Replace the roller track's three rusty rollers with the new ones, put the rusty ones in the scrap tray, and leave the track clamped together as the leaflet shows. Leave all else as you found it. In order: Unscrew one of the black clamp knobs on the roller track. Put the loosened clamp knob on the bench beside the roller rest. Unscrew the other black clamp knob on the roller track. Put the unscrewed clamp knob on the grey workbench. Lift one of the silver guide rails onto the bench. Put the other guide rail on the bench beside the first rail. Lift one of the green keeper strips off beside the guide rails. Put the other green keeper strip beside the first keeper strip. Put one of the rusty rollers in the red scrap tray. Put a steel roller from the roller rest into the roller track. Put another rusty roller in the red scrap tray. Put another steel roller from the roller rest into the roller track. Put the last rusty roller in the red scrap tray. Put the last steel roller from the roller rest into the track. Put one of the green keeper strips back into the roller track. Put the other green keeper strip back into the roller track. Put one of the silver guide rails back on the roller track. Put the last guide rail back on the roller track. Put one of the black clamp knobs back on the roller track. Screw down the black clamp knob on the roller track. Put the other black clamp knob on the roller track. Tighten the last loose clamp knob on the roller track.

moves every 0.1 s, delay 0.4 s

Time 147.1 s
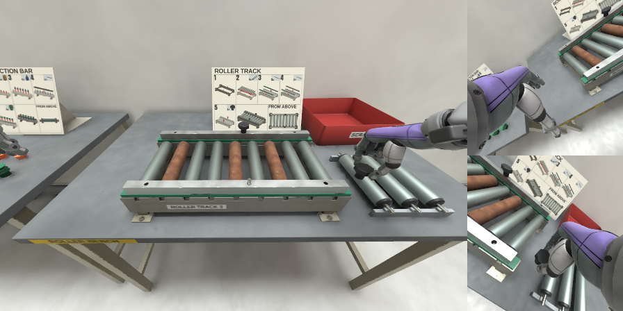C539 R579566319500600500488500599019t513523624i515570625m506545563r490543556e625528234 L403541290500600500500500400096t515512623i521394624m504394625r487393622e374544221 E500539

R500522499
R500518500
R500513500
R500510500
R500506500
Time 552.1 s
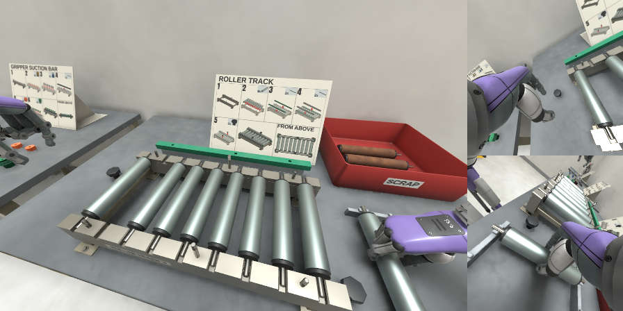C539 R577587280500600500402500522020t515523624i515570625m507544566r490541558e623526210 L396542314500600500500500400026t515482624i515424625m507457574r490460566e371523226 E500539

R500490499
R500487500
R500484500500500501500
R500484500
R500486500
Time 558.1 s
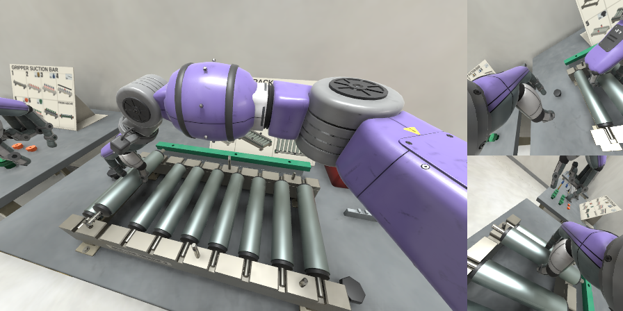C539 R435567318499600500402500522020t514523624i515570625m507545563r490543556e532519298 L396543315500600500500500400026t515482624i515424625m507457574r490460566e371524226 E500539

R501500500
R501501500
R501503500
R500503500
R500502501
R501502501
R501503500
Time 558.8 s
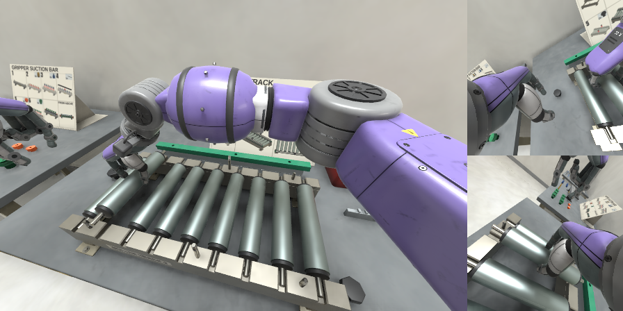C539 R436568318499600500402499522020t514523624i515570625m507545563r490543556e533519299 L396543315500600500500500400026t515482624i515424625m507457574r490460566e371524226 E500539

R500503500
R500503500
R500503500
R501502500t504529491
R501502500
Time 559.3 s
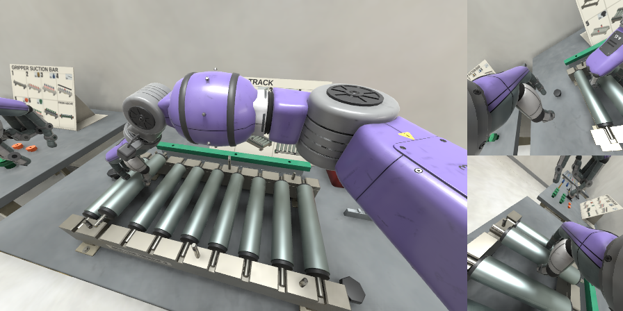C539 R436570318499600500402499522020t514523624i515570625m507545563r490543556e533521299 L396543315500600500500500400026t515482624i515424625m507457574r490460566e371524226 E500539

R500503500
R500503500e499498500
R500503500
R500502500
R500502501
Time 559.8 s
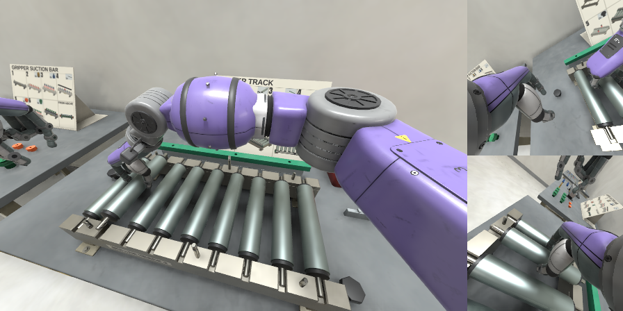C539 R436572318499600500402499522020t515523624i515570625m507545563r490543556e533522299 L396543315500600500500500400026t515482624i515424625m507457574r490460566e371524226 E500539

R500503501
R500503501
R500498500
hold
R500498501
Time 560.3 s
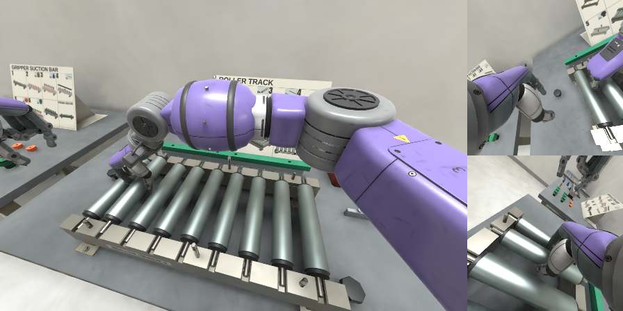C539 R436573318499600500402499522020t515522624i515570625m507545563r490543556e533522299 L396542315500600500500500400026t515482624i515424625m507457574r490460566e371524226 E500539

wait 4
R500499500
R500500499
R500501499
hold
R500501499
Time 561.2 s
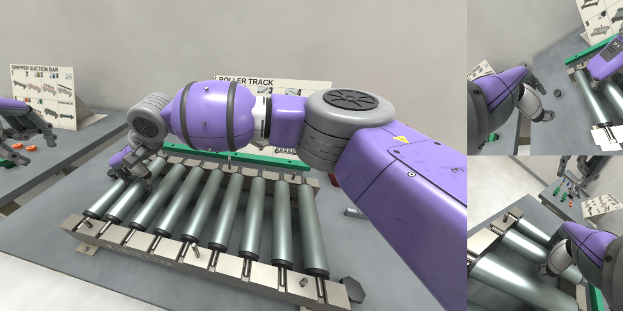C539 R436574318499600500402499522020t515522624i515570625m507545563r490543556e533522299 L396543315500600500500500400026t515482624i515424625m507457574r490460566e371524226 E500539

R500501500
R500501500
R500501499
R500501499
R500502500
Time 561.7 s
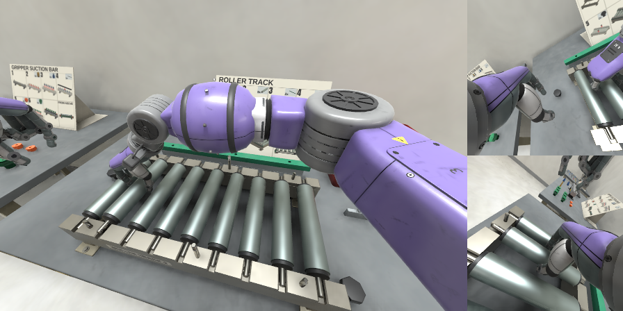C539 R436574318499600500402499522020t515522624i515570625m507545563r490543556e533522299 L396543315500600500500500400026t515482624i515424625m507457574r490460566e371524226 E500539

hold
R499501500
R499501500
R499501500e499506500
hold
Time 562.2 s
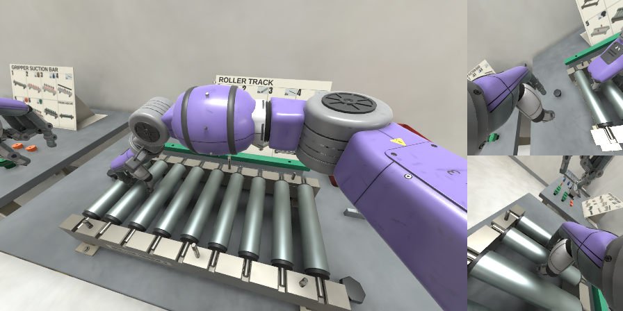C539 R436576318499600500402500522020t515522624i515570625m507545563r490543556e533523299 L396543315500600500500500400026t515482624i515424625m507457574r490460566e371524226 E500539

R500499500
hold
hold
hold
hold
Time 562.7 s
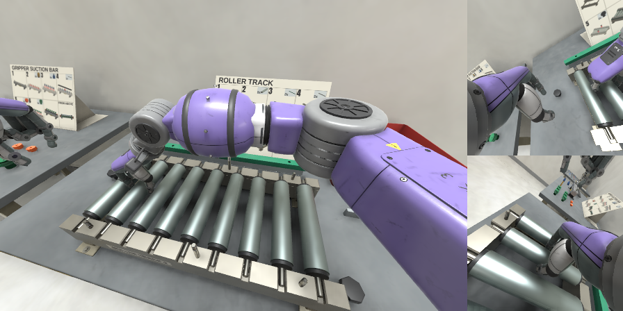C539 R436576318499600500402499522020t515522624i515570625m507545563r490543556e533525299 L396543315500600500500500400026t515482624i515424625m507457574r490460566e371524226 E500539

hold
R499500500t502525493i504477493
Rt501511498i502490498
Rt500499500i500501500
Ri499501500
Rt500499500i499502500
Rt500499500i500503500
Rt500498500i500504500
Ri500504500
Ri500504500
hold
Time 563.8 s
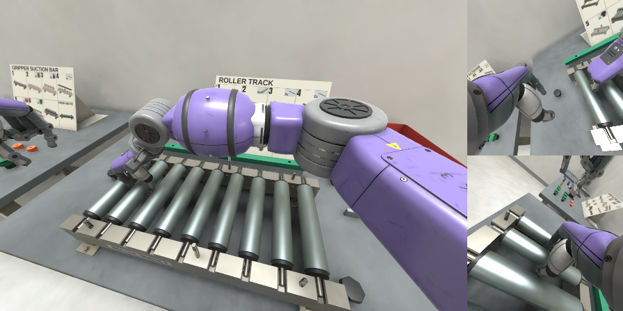C539 R436576318499600500402499522024t515519625i515572625m507545563r490543556e533525299 L396543315500600500500500400026t515482624i515424625m507457574r490460566e371524226 E500539

Ri500504500
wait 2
R499498500
R499495500i499504500
R499490500
R500486500
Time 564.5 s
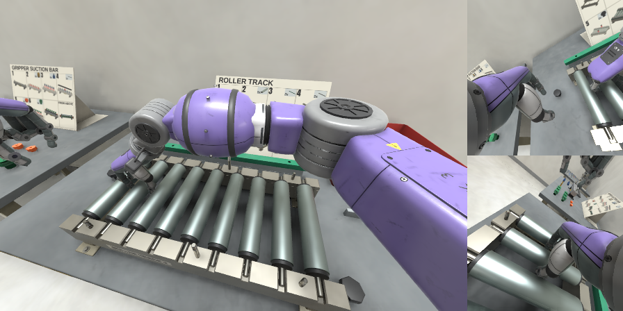C539 R436576318499600500402499522027t515517625i515574625m507545563r490543556e533525299 L396543315500600500500500400026t515482624i515424625m507457574r490460566e371524226 E500539

R501481500i500498501m500499504r500499504e500487499
R501477500m500499507r500498506 Le500501500
R503473500500502500500t500501500i501498500m500498507r500498507
R506473499500503499500m500500506r500499505e505482499
R507473498500504500500m500500504r500500504
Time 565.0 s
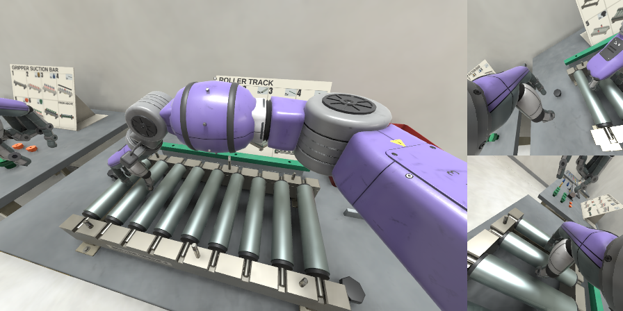C539 R436572318499600500402499522029t515517625i514578625m507545563r490543556e533523299 L396543315500600500500500400026t515482624i515424625m507457574r490460566e371524226 E500539

R508480498500504500500m500501503
R506484499500504500500
R504487499500503500500
R503491499500502500500
R503493500
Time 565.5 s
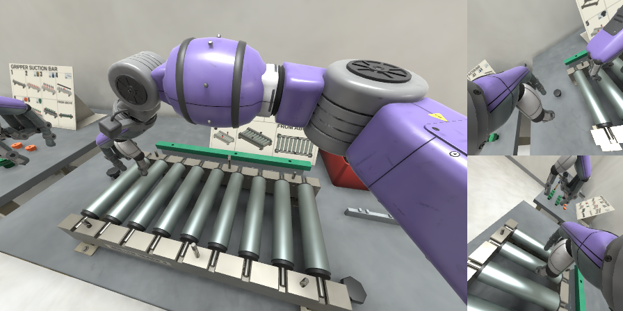C539 R438557317500600500403500526026t515518625i515575625m507543572r490540564e535513298 L396542314500600500500500400026t515482624i515424625m507457574r490460566e371523226 E500539

hold
hold
hold
B499501499
B496505496
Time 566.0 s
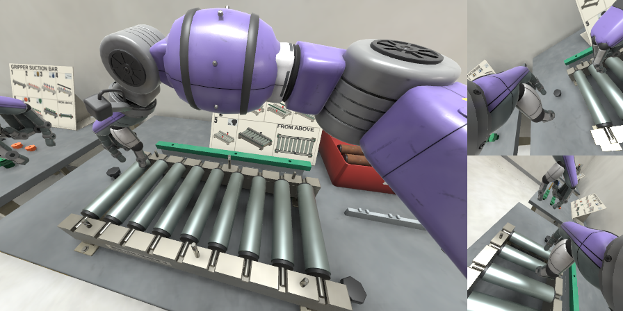C539 R441551317499600500405499531027t515518625i515575625m507544574r490541566e537509298 L396542314500600500500500400026t515482624i515424625m507457574r490460566e371523226 E500539

B492511492
B487517488
B483522485
B480527482
B478530479
B476533477
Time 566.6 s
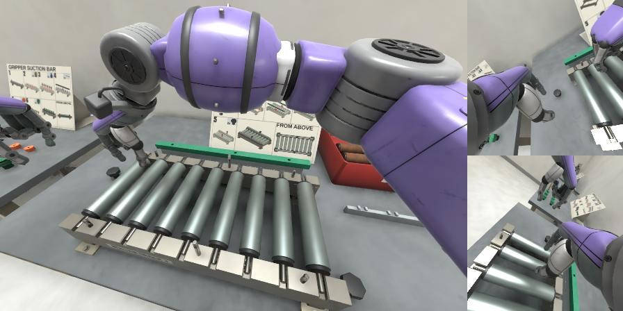C539 R440550316499600500405499531027t515518625i515575625m507544574r490541566e537509297 L396542314500600500500500400026t515482624i515424625m507457574r490460566e370523226 E500539

B475535476
B474536475
B474535475
B475534475
B477533477
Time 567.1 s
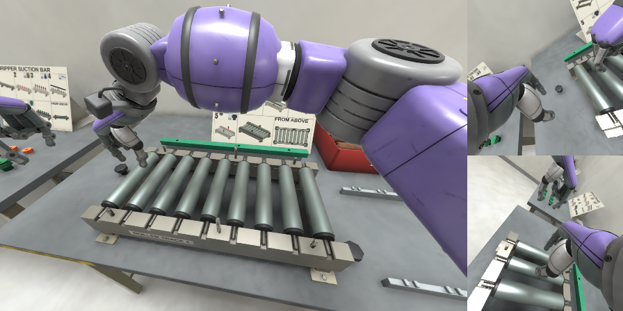C539 R441558318499600500405499532027t515518625i515575625m507544574r490541566e538517299 L397550317500600500499500400026t515482624i515424625m507457574r490460566e371531229 E500539

B478530479
B480526482
B485521486
B488516489
B492510492
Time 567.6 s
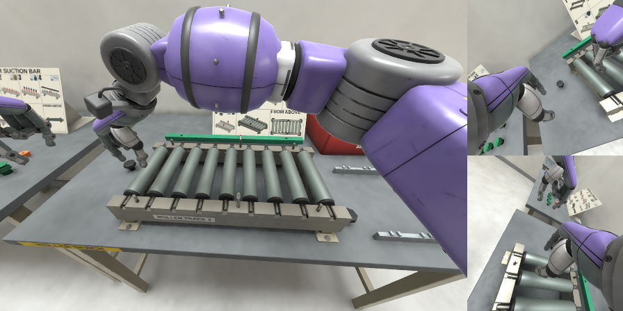C539 R441554315499600500405499531027t515518625i515575625m507544574r490541566e538513296 L397546314500600500499500400026t515482624i515424625m507457574r490460566e371527226 E500539

hold
hold
hold
hold
hold
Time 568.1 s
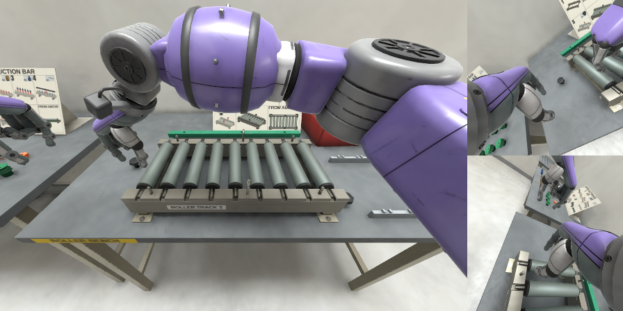C538 R444555316500600500405499531027t515518625i515575625m507544574r490541566e541514297 L399547314500600500500500400026t515482624i515424625m507457574r490460566e375528226 E500539

hold
hold
R503500501500501500500 L501500502
R506500502500502500500 L502500504
R511499504500503500500 L503501508
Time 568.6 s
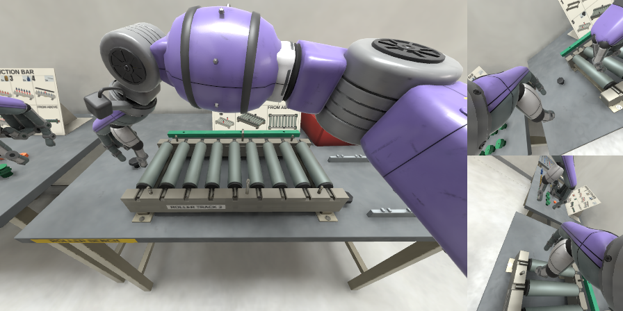C539 R441558314499600500405499531027t515518625i515575625m507544574r490541566e538517295 L396549312500600500499500400026t515482624i515424625m507457574r490460566e371531224 E500539

R515499506500504500500 L505501511
R521500508500505500500 L507501514
R525500509500506500500 L507501516
R530499511500508500500 L509501520
R534499512500509500500e529495497 L511501523
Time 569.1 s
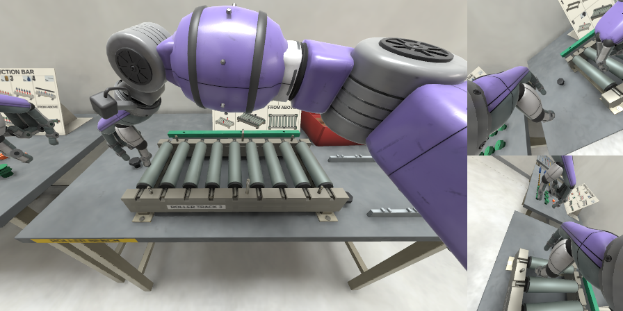C538 R446555317499600500406499533027t515518625i515575625m507544574r490541566e543514298 L400547316500600500500500400026t515482624i515424625m507457574r490460566e375528228 E500539

R536499513499509499500 L512502525
R535498512499509499500 L511502524
R535498512500509500500 L510502524
R535499512500509500500e528497493 L511502524
R535499512500509500500 L512502524
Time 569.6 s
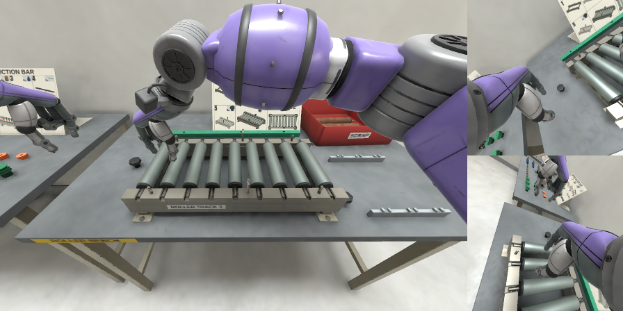C538 R461555323499600501411499545027t515518625i515575625m507544574r490541566e557513298 L405547326500600500500500400026t515482624i515424625m507457574r490460566e377527238 E500539

R536498513500509500500 L512502524
R536500513499509499500 L511503523500499500500
R535498513499509499500 L512502523
R536498512500510499500e522498489 L513503523
R536499513500510500500 L514503522
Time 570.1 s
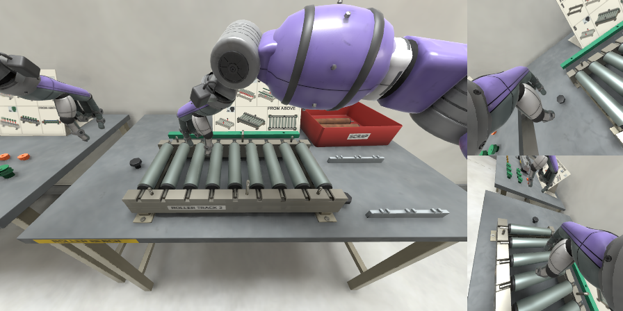C538 R477552330499600501421499561027t515518625i515575625m507544574r490541566e568510293 L407547340500600500499500400026t515482624i515424625m507457574r490460566e376523252 E500539

R535499513500509500500 L514503521
R534499514500509500500 L515503521
R534500515500510499500 L516504521e514496518
R532500517500510499500 L516504521
R529500520500510500500 L516504521
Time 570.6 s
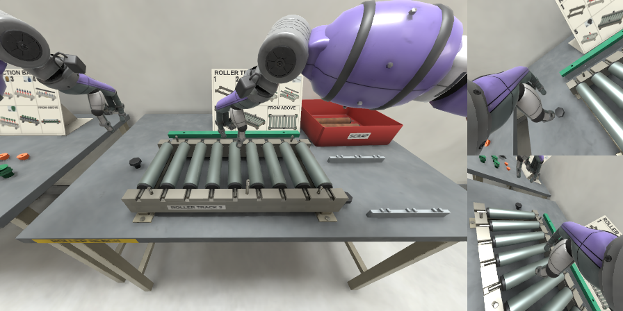C538 R500554337500600500432500574027t515518625i515575625m507544574r490541566e586513289 L418551352500600499501499400026t515482624i515424625m507457574r490460566e387525263 E500539

R526501523500510500500e504500496 L516505520
R526501525500510500500 L516504521e518499517
R526500525500510500500e501501499 L516503521
R525500524501510500500 L516501521e519496516
R526505524500511499500 L515507520
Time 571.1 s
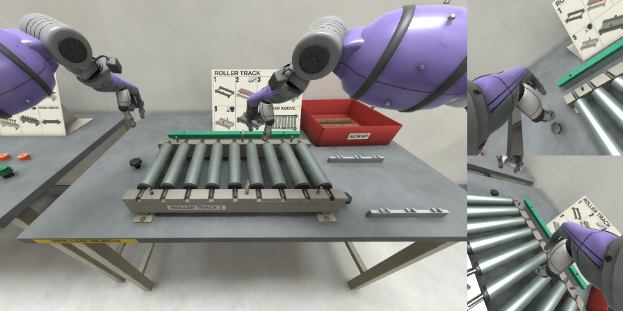C539 R515557343500600500448500585027t515518625i515575625m507544574r490541566e590518281 L424556362500600499500499400026t515482624i515424625m507457574r490460566e392527273 E500539

R526500526501511499500 L515501522
R525502525500510500500 L516505521
R525502525500510500500e495499504 L517505521
R524502525500511500500 L516505521
R525502526501511499500 L516507521
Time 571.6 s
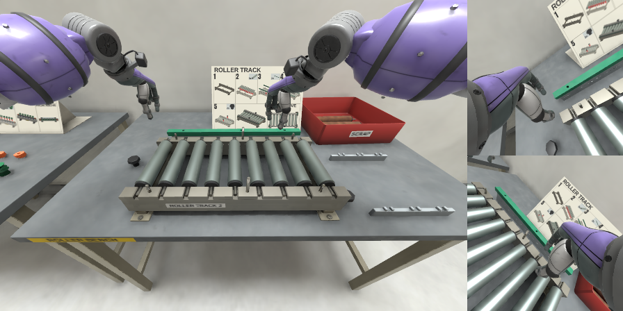C539 R532551359500600500463500593027t515518625i515575625m507544574r490541566e595512284 L434551372500600499503499400026t515482624i515424625m507457574r490460566e407520280 E500539

R525505526500511499500 L515512520
R520505529501509500500 L513514517
R515510533501508500500 L510519512
R508517535501507499500 L505523507
R502523533501505499500 L502525504
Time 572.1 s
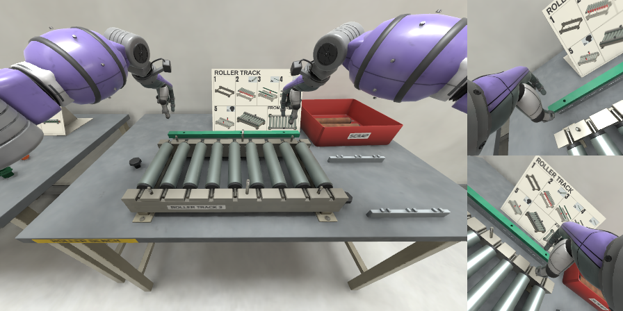C539 R544558371500600499485501599027t515518625i515575625m507544574r490541566e587519283 L441560385500600499500499400026t515482624i515424625m507457574r490460566e418525291 E500539

R500528523 L500524502
R499531513501501500500 L500521501
R500528505 L500515500
R500523501 L500512500
R500516500 L500509500
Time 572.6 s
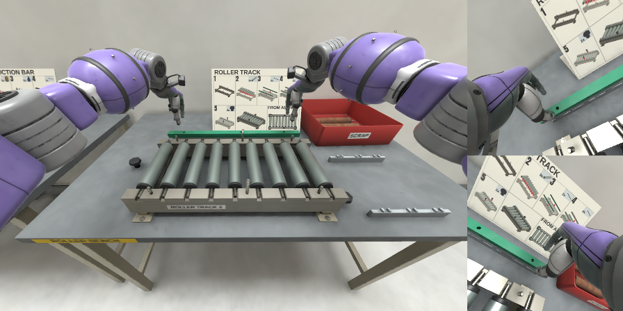C539 R551565388500600499499501600027t515518625i515575625m507544574r490541566e571524292 L446570391500600499500499400026t515482624i515424625m507457574r490460566e427530294 E500539

R499510500 L500507500
R500506500
hold
hold
hold
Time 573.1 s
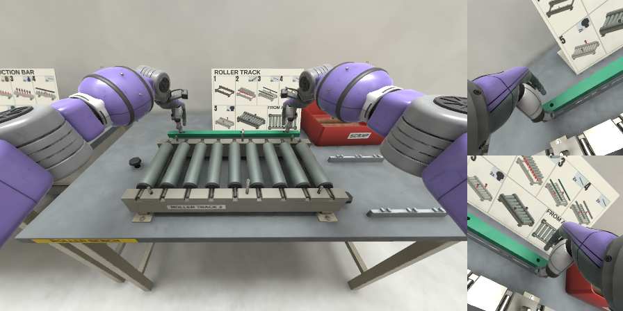C539 R551578391500600500500500600027t515518625i515575625m507544574r490541566e568531294 L446579391500600500500500400026t515482624i515424625m507457574r490460566e427534294 E500539

hold
L500501500
R500502500 L500502500
R500504500 L500503500
R500504500 L500504500
R500504501e498498501 L500504500
R500504501 L500504500
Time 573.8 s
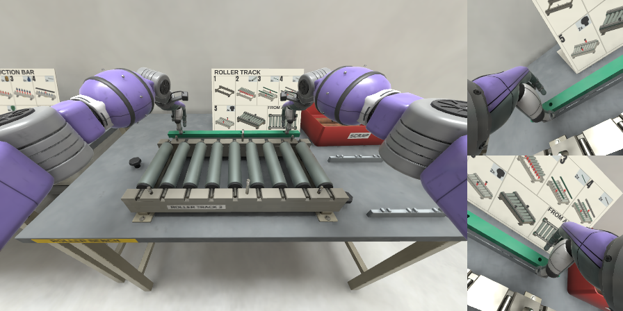C538 R553577394500600500499500600027t515518625i515575625m507544574r490541566e571529297 L448577393500600500501500400026t515482624i515424625m507457574r490460566e430532296 E500539

R499503500 L500504500
R500504499 L501504499
R500505500 L501504499
R500504500 L500504500
R499503500 L499503500
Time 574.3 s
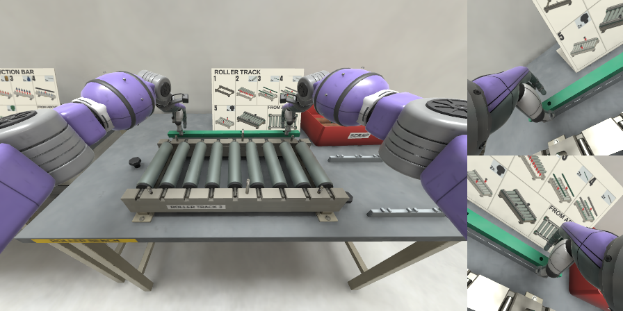C539 R551582391500600500500500600027t515518625i515575625m507544574r490541566e567532294 L446582391500600500500500400026t515482624i515424625m507457574r490460566e427536294 E500539

R500503500 L500503500
R500503500 L500503500
hold
hold
hold
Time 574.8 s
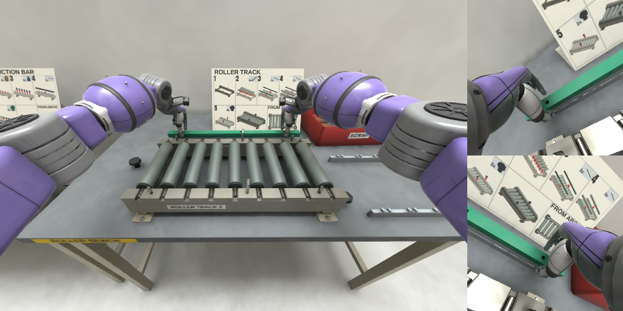C538 R553581394500600500499500600027t515518625i515575625m507544574r490541566e571530297 L448581393500600500501499400026t515482624i515424625m507457574r490460566e430534296 E500539

Rt500505500i500496500 Lt500495500i500504500
hold
Rt500505500i500496500 Lt500495500
Rt500505500i500496500 Lt500496500i500504500
Rt500505500i500496500 Lt500496500i500504500
Rt500505500i500496500 Lt500496500
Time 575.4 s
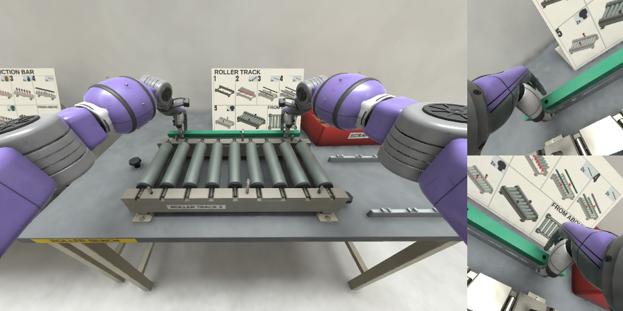C538 R553582394500600500499500600024t515520625i515574625m507544574r490541566e571531297 L448582393500600500501500400023t515480624i515426625m507457574r490460566e430535296 E500539

Rt500505500i500496500 Lt500496500i500504500
Rt500505500i500496500 Lt500496500i500504500
Rt500502500i500496500 Lt500496500
Rt500504499 Lt500500499i500499500
Rt501510497i501491498m500500498r500500498 Lt500494498i500506498m500500499r500500499
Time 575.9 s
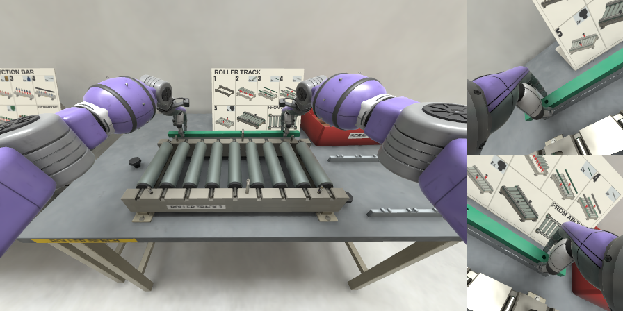C538 R553582394500600500499500600014t515527625i515568625m507544574r490541566e571531297 L448582393500600500501500400015t515473624i515431625m507457574r490460566e430535296 E500539

Rt501517494i502485495m500500497r500500497 Lt501488497i502512497m500500497r500500497
Ri503484495 Lt501483495i502517495
Rt502518495i503482495m500500497r500500497 Lm500500497r500500497
Ri503483495m500500497r500500497 Lm500500497r500500497
Rm500500497 Lm500500497
Rt501517495m500500497r500500497 Lm500500497r500500497
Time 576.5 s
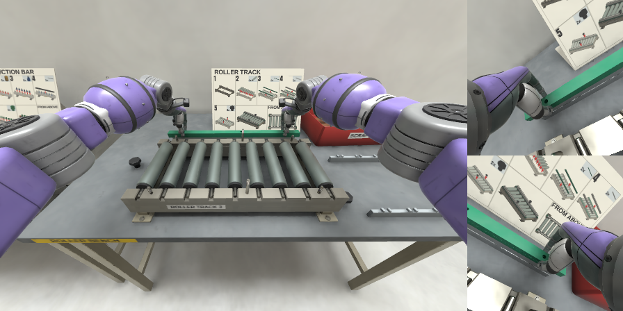C538 R553582394500600500499500600010t515530624i515566625m507544571r490541563e571531297 L448582393500600500501500400010t515471624i515434625m507457572r490460564e430535296 E500539

Lm500500497r500499497
Rm500500497r500501497
Lm500500497r500499497
Rm500500497
Rm500501498r500501499
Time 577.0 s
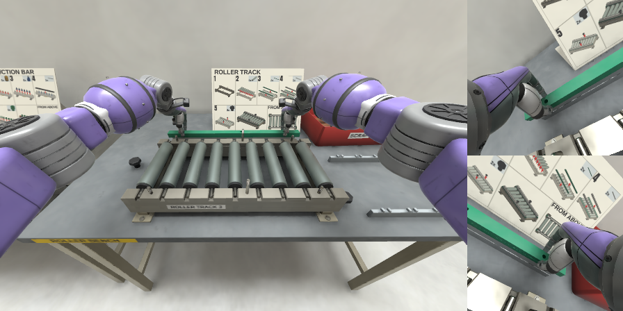C538 R553582394500600500499500600010t515530624i516566625m507544567r490541559e571531297 L448582393500600500501500400010t515470624i515434625m507456568r490460560e430535296 E500539

Lm500499498r500499499
R500499500 L500499500
R500497500 L500497500
R500495500 L500495500
R500494500 L500494500
R499494500 L500494500
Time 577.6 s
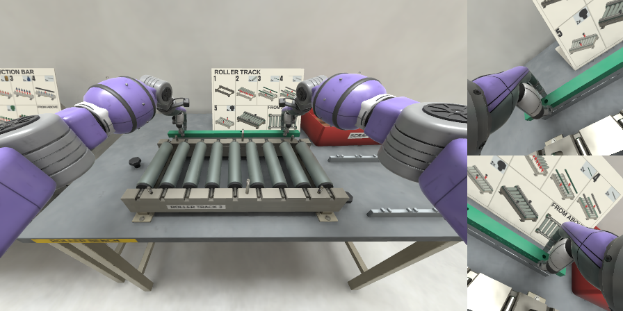C538 R553582394500600500499500600010t515530624i516566625m507545563r490542556e571531297 L448582393500600500501500400010t515470624i515434625m507456564r490458556e430535296 E500539

R499494500 L500494500
R500494500 L500494500
R500494500 L501494500
R500494500 L501494500
R500494500 L500494500
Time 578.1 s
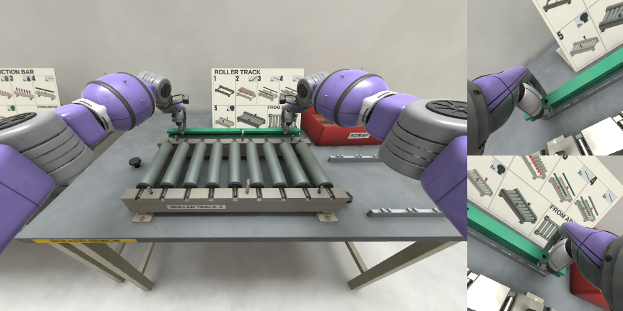C539 R551582391500600500500500600010t515530624i516566625m507545563r490542556e568532294 L446582391500600500500500400010t515470624i515434625m507455563r490458556e426536294 E500539

R500495500 L500495500
hold
hold
hold
R500498500 L500498500
